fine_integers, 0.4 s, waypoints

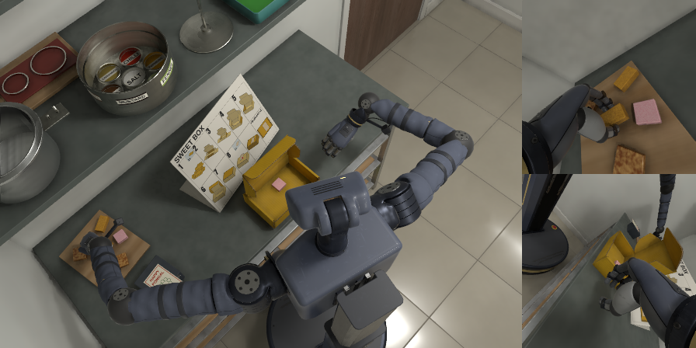R 432 -289 922, 19 16 -97, -34 94 9, 27, tips 15 26 124, 21 68 125, 4 68 125, -13 68 121, -27 70 109. L 563 613 852, 0 0 -100, -87 -50 0, 28, tips 15 -23 125, 24 -65 125, 6 -66 125, -10 -40 59, -22 -40 53. Base. Camera -224 241 2392, 43 -15 -89, -48 -87 -9
43217,-28900,92187,-4899,28740,1881,2703,1520,2575,12415,2076,6775,12494,406,6781,12495,-1278,6818,12143,-2734,7018,10899,56309,61326,85229,-27183,15711,46,2814,1484,-2253,12456,2407,-6546,12550,597,-6588,12545,-991,-4031,5872,-2151,-4030,5302,0,0,0

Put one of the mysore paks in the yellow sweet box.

43276,-28860,92220,-4765,28800,1955,2798,1525,2498,12425,2076,6789,12491,409,6787,12492,-1275,6780,12139,-2742,7032,10900,54858,58701,90229,-27049,15909,-24,1363,1617,-3148,12237,2280,-6102,12438,655,-6120,12358,-988,-4279,5704,-2166,-4174,5174,1,-1,-8
